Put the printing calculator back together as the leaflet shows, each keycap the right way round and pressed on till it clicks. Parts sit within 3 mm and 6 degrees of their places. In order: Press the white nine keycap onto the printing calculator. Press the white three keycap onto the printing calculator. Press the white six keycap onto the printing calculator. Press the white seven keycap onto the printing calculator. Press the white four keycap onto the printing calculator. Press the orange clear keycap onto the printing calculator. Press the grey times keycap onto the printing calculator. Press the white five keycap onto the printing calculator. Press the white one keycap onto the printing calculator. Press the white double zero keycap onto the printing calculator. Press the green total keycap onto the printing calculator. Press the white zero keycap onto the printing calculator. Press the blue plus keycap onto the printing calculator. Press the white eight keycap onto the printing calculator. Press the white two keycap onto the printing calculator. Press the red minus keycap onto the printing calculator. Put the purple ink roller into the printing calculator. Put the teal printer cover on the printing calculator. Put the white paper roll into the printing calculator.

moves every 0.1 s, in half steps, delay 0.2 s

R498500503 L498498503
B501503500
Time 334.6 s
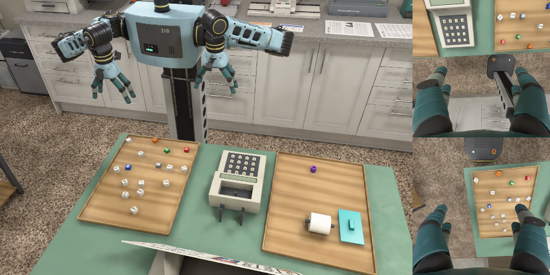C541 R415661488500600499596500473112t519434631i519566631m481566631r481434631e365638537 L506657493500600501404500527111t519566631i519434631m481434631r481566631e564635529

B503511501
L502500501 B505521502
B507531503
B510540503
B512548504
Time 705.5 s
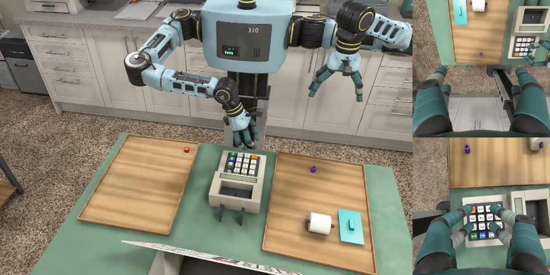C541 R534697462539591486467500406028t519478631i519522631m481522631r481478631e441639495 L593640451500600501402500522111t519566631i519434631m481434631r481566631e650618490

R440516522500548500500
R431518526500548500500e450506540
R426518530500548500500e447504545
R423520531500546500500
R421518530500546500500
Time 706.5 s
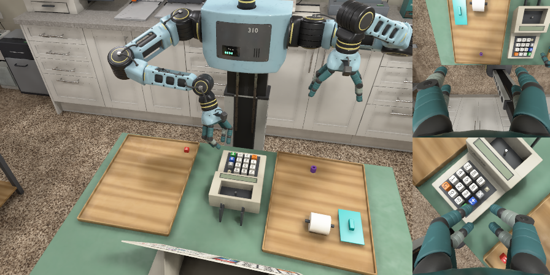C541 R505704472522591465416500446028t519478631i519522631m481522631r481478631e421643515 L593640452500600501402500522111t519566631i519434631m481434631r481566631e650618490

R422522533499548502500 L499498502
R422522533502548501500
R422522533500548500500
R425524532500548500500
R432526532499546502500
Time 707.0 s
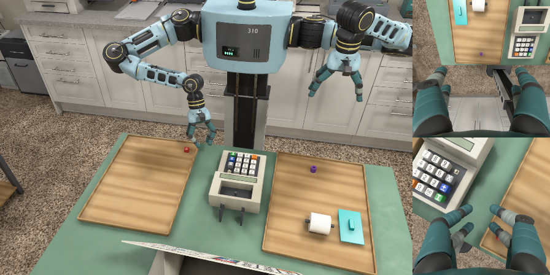C541 R489709478509591459402500478028t519478631i519522631m481522631r481478631e414644528 L593640451500600501402500522111t519566631i519434631m481434631r481566631e649618490

R439528528501546503500
R450526526501544503500
R460522520500540500500e502532539
R470516515500530500500e505536538
R479512511500520500500e504530533
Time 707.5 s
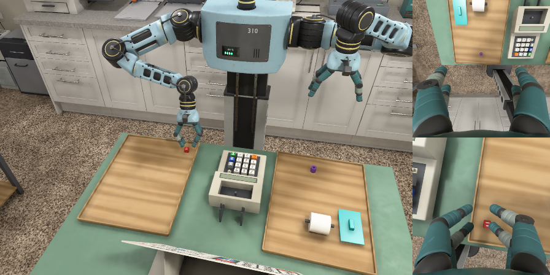C541 R477714483496591459400500510028t519478631i519522631m481522631r481478631e412646537 L593640451500600501402500522111t519566631i519434631m481434631r481566631e649618490

R487506506e503516518
hold
hold
R499500502
hold
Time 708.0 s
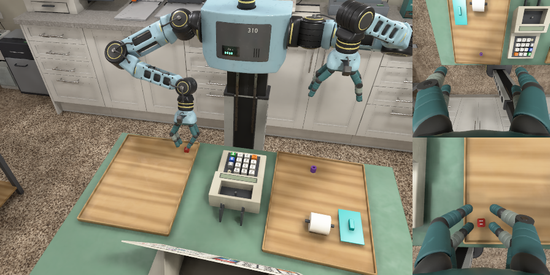C541 R474716484492591459402500518028t519478631i519522631m481522631r481478631e413649541 L593640451500600501402500522111t519566631i519434631m481434631r481566631e649618490

hold
hold
hold
R502500501
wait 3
R501504503
R501508503
R501510503
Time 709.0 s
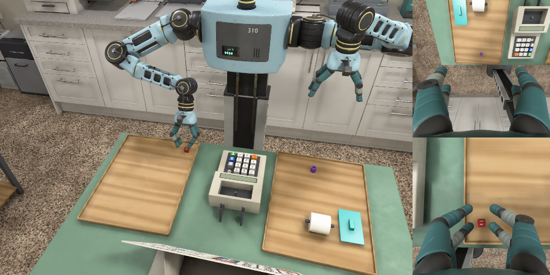C541 R475716484492591459402500518028t519478631i519522631m481522631r481478631e413650541 L593640451500600501402500522111t519566631i519434631m481434631r481566631e649618490

R499510502
R499508502
R502506501
hold
hold
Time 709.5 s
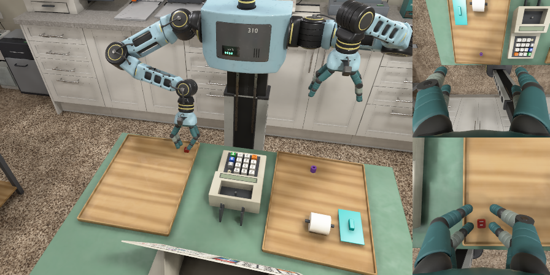C541 R475718484492591459402500518028t519478631i519522631m481522631r481478631e413650541 L593640451500600501402500522111t519566631i519434631m481434631r481566631e649618490

hold
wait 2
R499502502
R498506503e502508508
R498512503500498500500e504512512
R498516503e504514512
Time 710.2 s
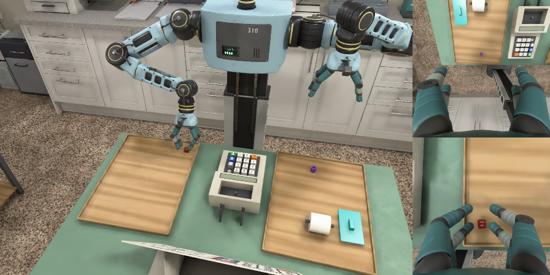C541 R475718484492591459402500518028t519478631i519522631m481522631r481478631e413651541 L593640451500600501402500522111t519566631i519434631m481434631r481566631e649618490

R499518502
R498520503
R499516502
R497514501
Re503508507
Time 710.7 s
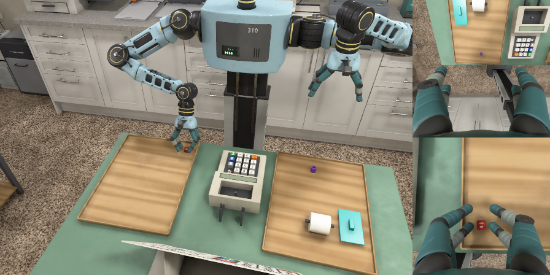C541 R475722484492591459402500517028t519478631i519522631m481522631r481478631e414653543 L593640451500600501402500522111t519566631i519434631m481434631r481566631e649618490

R499504502
hold
hold
hold
Rt500505500i500495500m500495500r500504500
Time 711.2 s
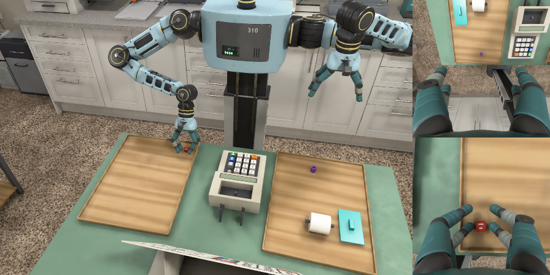C541 R474723484492591459402500517028t519478631i519522631m481522631r481478631e414654543 L593640451500600501402500522111t519566631i519434631m481434631r481566631e649618490

hold
Rt500505500m500495500r500504500
Rt500505500i500495500m500495500r500504500
Rt500505500i500495500m500495500r500504500
Rt500505500m500495500r500504500
Rt500505500i500495500m500501500r500499500
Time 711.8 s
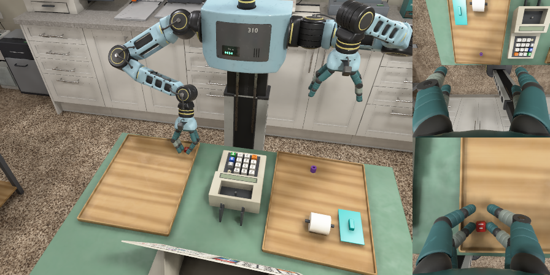C541 R474723484492591459402500517015t519485631i519516631m481516631r481483631e414654543 L593640451500600501402500522111t519566631i519434631m481434631r481566631e649618490

Rt500505500i500495500m500501500r500499500
Rt500505500
Rt500505500i500495500
Ri500495500
Ri500495500
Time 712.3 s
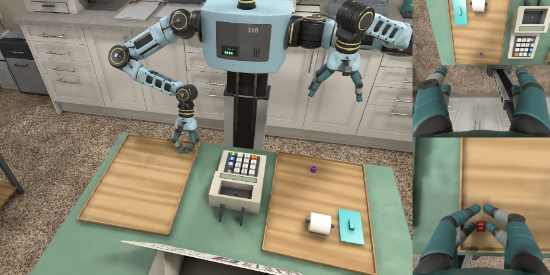C541 R474723484492591459402500517000t519493631i519510631m481516631r481482631e414654543 L593640451500600501402500522111t519566631i519434631m481434631r481566631e649618490

Rt500503498i500497498m500495498r500505498
Ri500496497m500493498r500506498
Rt500504498i500495497m500493498r500506498
Ri500495498
hold
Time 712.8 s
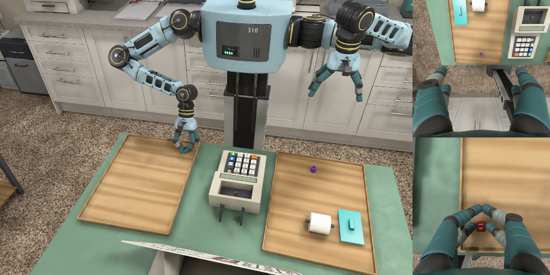C541 R474723484492591459402500517000t519495631i519508631m481515631r481483631e414654543 L593640451500600501402500522111t519566631i519434631m481434631r481566631e649618490

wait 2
R501498503
R501494503
R501492503
R501490503
R501488503
R499486502500496500500
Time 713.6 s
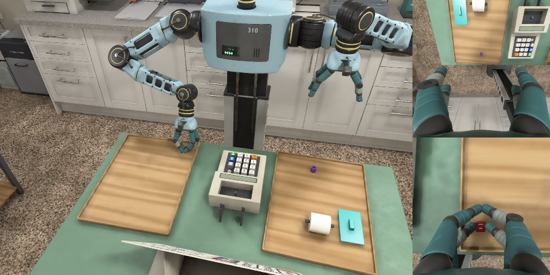C541 R475722484492591459402500517000t519495631i519508631m481514631r481483631e414654543 L593640451500600501402500522111t519566631i519434631m481434631r481566631e649618490

R499482502500490500500
R502480501500482500500
R503478502500474500500
R503476502500464500500
R503474502500458500500
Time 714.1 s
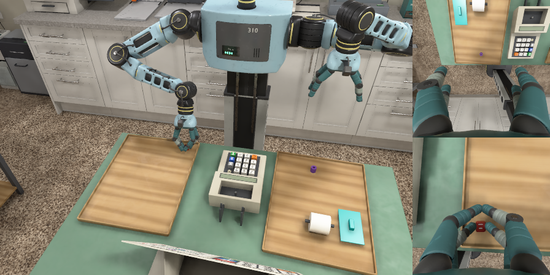C541 R475719484495591459401500511000t519495631i519508631m481514631r481483631e413652545 L593640451500600501402500522111t519566631i519434631m481434631r481566631e649618490

R504470500500454500500
R508468498500452500500
R513468494498450499500
R520470491498450499500
R524476487498450499500
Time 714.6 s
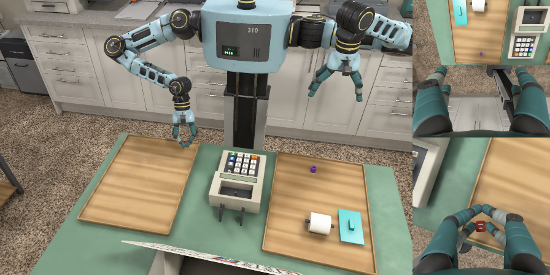C541 R476714484507591459402499481000t519495631i519508631m481514631r481483631e410645548 L593640451500600501402500522111t519566631i519434631m481434631r481566631e649618490

R528482484500450500500
R529488482500450500500
R532492482500450500500
R534494483500450500500e504502465
R535496481500450500500
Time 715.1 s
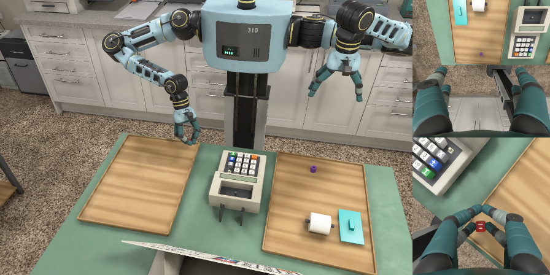C541 R481710480521591464415499448000t519495631i519508631m481514631r481483631e410644545 L593640451500600501402500522111t519566631i519434631m481434631r481566631e649618490

R534496483500450500500
R534496483499450497500
R533494485499450497500
R533494485498450499500
R531496484500450500500
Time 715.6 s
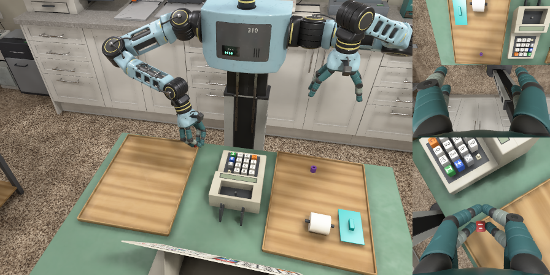C541 R489709477532591474439499421000t519495631i519508631m481514631r481483631e412645537 L593640451500600501402500522111t519566631i519434631m481434631r481566631e649618490

R531496484500450500500
R530496481500450500500
R530496481500450500500
R530496481500450500500
R529496482500450500500
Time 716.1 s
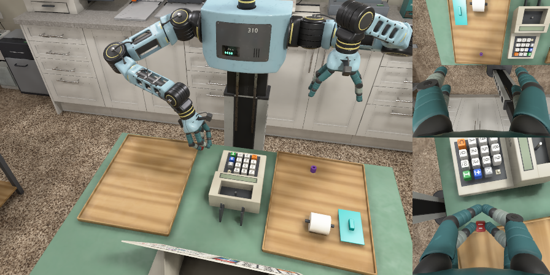C541 R495708473539591487470500405000t519495631i519508631m481514631r481483631e416647527 L593640451500600501402500522111t519566631i519434631m481434631r481566631e649618490

R529496482500450500500
R529498482498450499500
R529498482498450499500e534500448
R528496484500450500500
R526496483500450500500
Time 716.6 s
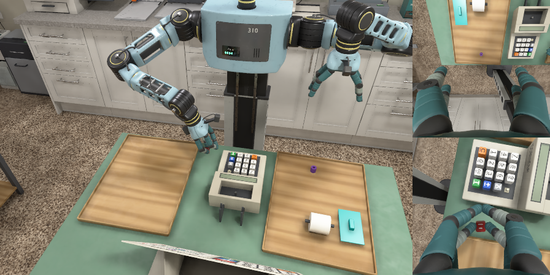C541 R501708469541591502506500400000t519495631i519508631m481514631r481483631e422649517 L593640451500600501402500522111t519566631i519434631m481434631r481566631e649618490

R526498483500450500500
R526498483500450500500
R526496483500452500500
R526496483500452500500
R526496483498450499500
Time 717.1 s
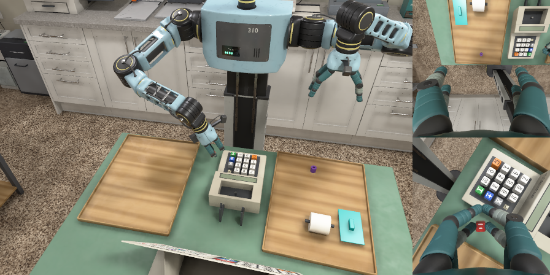C541 R507708465538591517540500409000t519495631i519508631m481514631r481483631e431649506 L593640451500600501402500522111t519566631i519434631m481434631r481566631e650618490

R526496483498450499500
R526496483498450499500
R525496485500450500500
R524496484499450502500
R521496485499450502500
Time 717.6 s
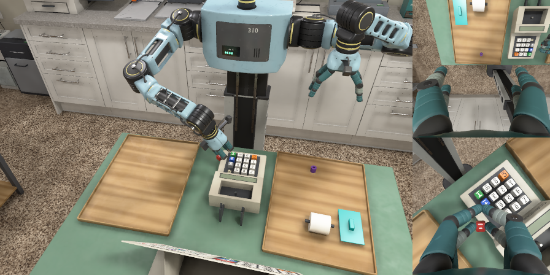C541 R512707461530591529570500428000t519495631i519508631m481514631r481483631e442649497 L593640451500600501402500522111t519566631i519434631m481434631r481566631e650618490

R518498485500452500500
R514502488500452500500
R513506489498452499500
R510508492498458499500
R509508493497464501500
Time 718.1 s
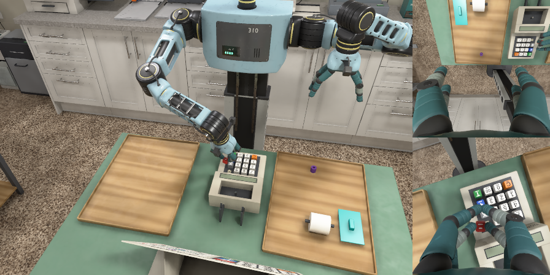C541 R516707458518591538590500457000t519495631i519508631m481514631r481483631e454648491 L594640451500600501402500522111t519566631i519434631m481434631r481566631e650618490

R505510496497474501500
R503510499499482502500
R500510500
R499508502500496500500
R499506502e505496496
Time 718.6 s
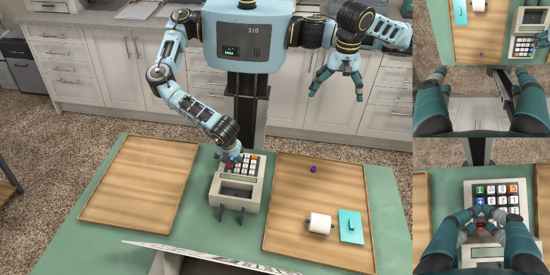C541 R518709456510591541597500477000t519495631i519508631m481514631r481483631e461648489 L594640451500600501402500522111t519566631i519434631m481434631r481566631e650618490

R499504502
hold
hold
hold
hold
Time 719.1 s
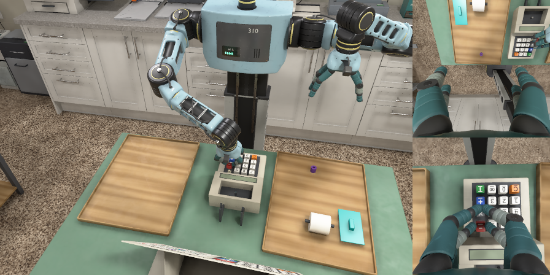C541 R518710456509591541598500478000t519495631i519508631m481514631r481483631e461647489 L593640451500600501402500522111t519566631i519434631m481434631r481566631e649618490

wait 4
R498504503
R498510503
R498514503
R499512502
R499508502
R499506502
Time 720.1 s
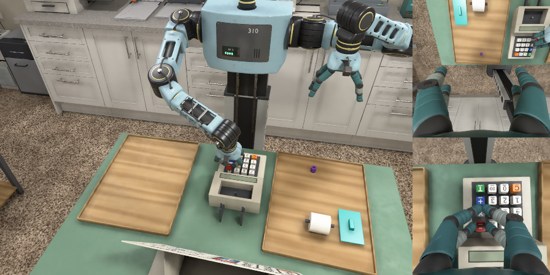C541 R518712456509591541598500478000t519495631i519508631m481514631r481483631e462648489 L593640451500600501402500522111t519566631i519434631m481434631r481566631e649618490

R498502503
hold
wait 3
R499502502
R499506502
R498508503500498500500
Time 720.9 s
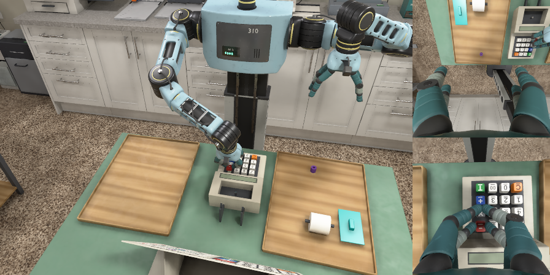C541 R518713456509591541598500478000t519495631i519508631m481514631r481483631e462649489 L593640451500600501402500522111t519566631i519434631m481434631r481566631e649618490

R498508503
R498506503
R500506504
hold
hold
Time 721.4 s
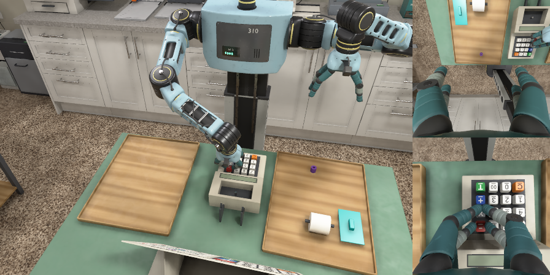C541 R518715456509591541598500479000t519495631i519508631m481514631r481483631e462649489 L593640451500600501402500522111t519566631i519434631m481434631r481566631e649618490

hold
hold
hold
hold
hold
hold
R499500502
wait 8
R497498501
hold
hold
R499500502
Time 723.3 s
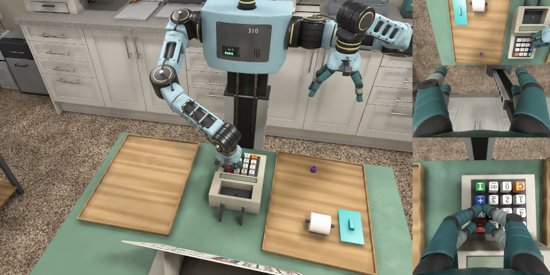C541 R518715456509591541598500479000t519495631i519508631m481513631r481483631e463649489 L593640451500600501402500522111t519566631i519434631m481434631r481566631e649618490

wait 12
Rt500502499i500497499m500497499r500505499
Rt500495500i500503499m500501499r500501499
Rt500487500i500510500m500506500r500498500
Rt500485500i500512500m500507500r500497500
Rm500508501r500497500
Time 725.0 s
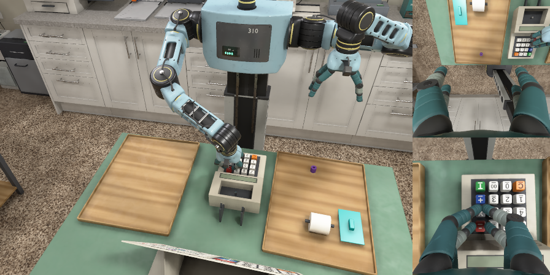C541 R518715456509591541598500479005t519490631i519511630m481514630r481482631e463649489 L593640451500600501402500522111t519566631i519434631m481434631r481566631e649618490

R501500503m500508501
Rm500509502r500499500
Rm500510502
hold
Rm500512503
Rm500513503
hold
Rm500514503
Rm500515503
Rm500516504
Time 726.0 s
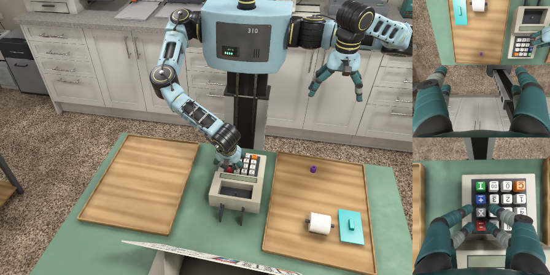C541 R517715456509591541598500479025t519479631i519520631m481517630r481479631e463649489 L593640451500600501402500522111t519566631i519434631m481434631r481566631e649618490

Rm500517504
Rm500518504
R503496502m500518504
R503492502m500519503
R503488502m500519503
R502490501
R499492502m500506501
Rm500493499
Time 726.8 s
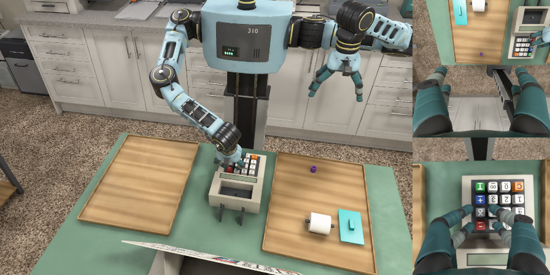C541 R518714455509591541598500479025t519479631i519520631m481534633r481479631e463649489 L594640451500600501402500522111t519566631i519434631m481434631r481566631e649618490

Rm500487498
Rm500487498
Rt500504500i500496500m500491498r500505500
Rm500493499
Rt500504500i500496500m500494499
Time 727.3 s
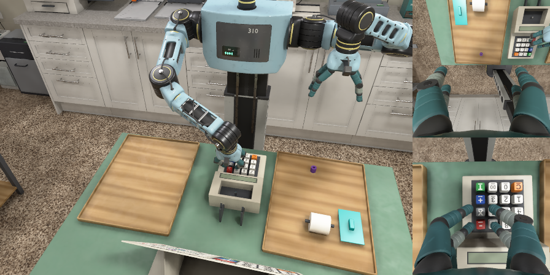C541 R518713455509591541598500479024t519480631i519520631m481523631r481480631e463649489 L593640451500600501402500522111t519566631i519434631m481434631r481566631e649618490

Rt500504500i500496500m500495500r500505500
Rt500504500i500496500m500495500r500505500
Rt500504500i500496500m500496500
Rt500504500i500496500m500495500r500505500
Rt500504500i500496500m500495500r500505500
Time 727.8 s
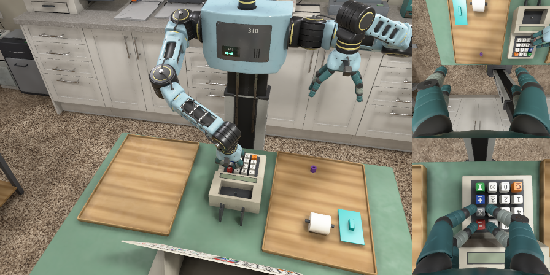C541 R518713455509591541598500479011t519487631i519513631m481515631r481487631e462649489 L593640451500600501402500522111t519566631i519434631m481434631r481566631e649618490

Rt500504500i500496500m500495500r500505500
Rt500504500i500496500m500495500r500505500
Rt500504500i500496500m500495500r500504500
Rt500504500i500496500m500495500r500503500
Rt500501499i500498499m500498499r500502499
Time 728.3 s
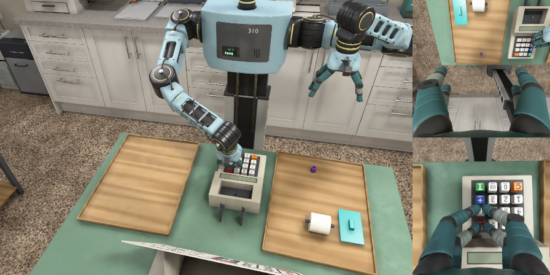C541 R518713455509591541598500479000t519493631i519508631m481509631r481494631e462649489 L593640451500600501402500522111t519566631i519434631m481434631r481566631e649618490

Rt500504498i500493497m500492497r500508497
Rt500508496i500487493m500487493r500514493
Rt500511495i500484492m500483491r500517491
Rm500484492
hold
Rt500509496
R498504503
R501508503
R498512503
R498512503
R498512503
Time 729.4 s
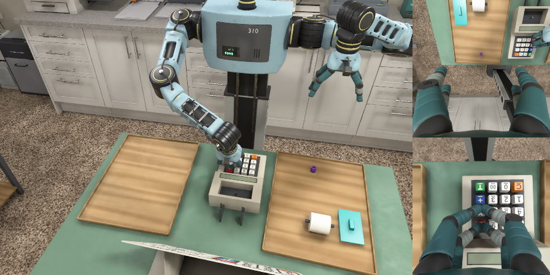C541 R518714455509591541598500479000t519495630i519506630m481506631r481496631e463649489 L593640451500600501402500522111t519566631i519434631m481434631r481566631e649618490

R498510503t500508496i500486493m500486493r500515493
Ri500486494r500514493
R499510502t500509496i500485493m500484492r500515492
hold
Ri500485492
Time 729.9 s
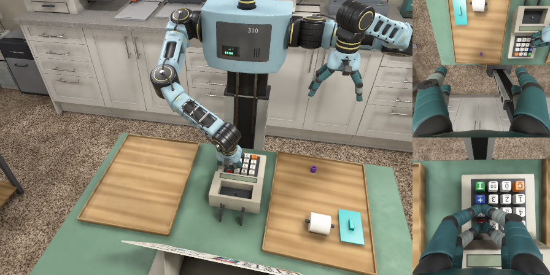C541 R518715456509591540598500479000t519495630i519506631m481507631r481496630e463649489 L593640452500600501402500522111t519566631i519434631m481434631r481566631e649618490

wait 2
R499506502
R499500502
R499496502
R498492503r500515493
R498490503t500503498i500492496m500491496r500508496
R497488505t500492500i500506499m500505499r500494499
Rt500485501i500515501m500514501r500484501
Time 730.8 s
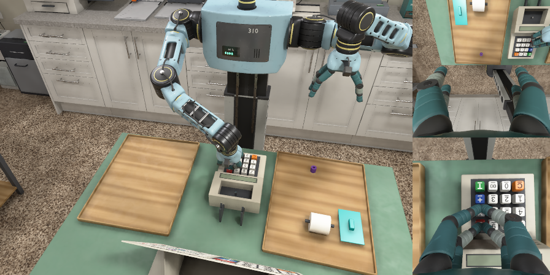C541 R518714455509591541598500479000t519495630i519506630m481506631r481496630e463649489 L594640451500600501402500522111t519566631i519434631m481434631r481566631e649618490

Rt500485501i500516501m500515501r500484501
hold
Rt500496500
hold
hold
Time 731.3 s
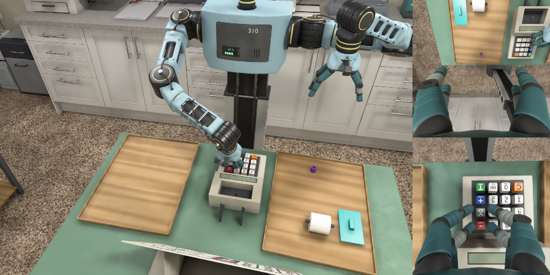C541 R518713456509591541598500479026t519478631i519521631m481521632r481480631e462649489 L593640451500600501402500522111t519566631i519434631m481434631r481566631e649618490

hold
R498494503 L499504502t500498501i500502501m500502501r500498501
R498490503 L499512502t500495502i500508503m500508503r500492503
R498480503 L498526499t500495500i500505500m500505500r500495500
R496470502 L499538497t500491499i500509499m500509499r500491499
R493456503498496499500 L500558496t500491498i500508498m500508498r500492498
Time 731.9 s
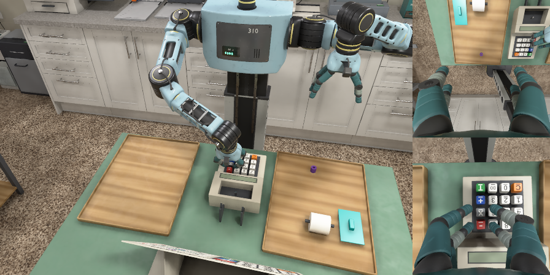C541 R518712456509591541598500479028t519478631i519522631m481522632r481478631e462649489 L594642451500600501402500522106t519562632i519439633m481439633r481561633e650619491

R486446503496488500500t500498500i500502500m500502500r500497500 L502574497t500490499i500509499m500509499r500491499
R475436503493478500500e478462494 L503586495495504501500t500493500i500506500m500506500r500494500
R461434502490466501500t500495500i500505500m500505500r500494500 L501594494489508503500i500506501m500506501r500494501
R443438501487458502500t500494500i500506500m500506500r500494500 L500598493481514505500t500495500i500504500m500504500r500496500
R431446498487456502500 L500600493474518508500t500489500i500511500m500511500r500489500
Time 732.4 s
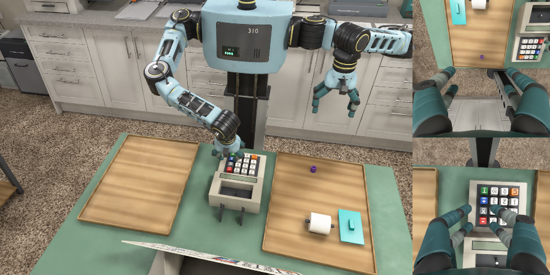C541 R514701456505592538599499489033t519475631i519524631m481524632r481475631e457643488 L594657449500600500403500524083t519549631i519449632m481450632r481551632e652622495

R419454498488454500500t500493500i500508500m500508500r500493500 L497598493472520509500t500489500
R415460498487454499500t500495500i500505500m500505500r500495500 L500598493471520510500t500488500i500510499m500510499r500490499
R415462498487452499500t500491500i500509500m500509500r500491500 L500600496469520512500t500495500i500511500m500511500r500489500
R414462495488454497500t500495500i500505500m500505500r500495500 L504602498469522512500t500491500i500511500m500511500r500488500
R415462494488454497500t500491500i500511500m500510500r500490500 L503602502469522512500t500495500i500512500m500512500r500488500
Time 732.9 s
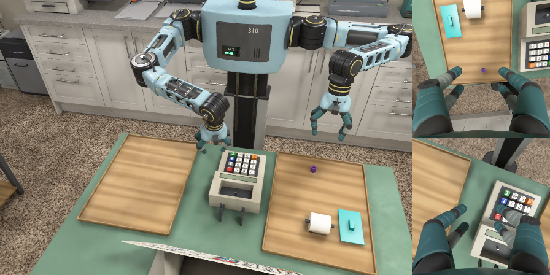C541 R499692455494596528598499521052t519466631i519533631m481533632r481467632e446637492 L594678446493598482407499536056t519535631i519462631m481462631r481538631e657625506

R414460492489454496500t500495500i500506500m500506500r500494500 L502604508471522513500t500495500i500505500m500505500r500495500
R415462491489452496500t500490500i500511500m500511500r500489500e444470534 L499602518470522515500t500495500i500506500m500506500r500495500e509500547
R415460491487452495500t500495500i500506500m500506500r500494500 L496596526472522516500t500497499i500504499m500504499r500496499
R413462490488454493500t500490500i500511500m500511500r500489500 L496590535472522516500t500494499i500510498m500510498r500490498
R413460490488454493500t500494500i500507500m500507500r500493500 L495582539474520517500t500498499i500503499m500504499r500497499
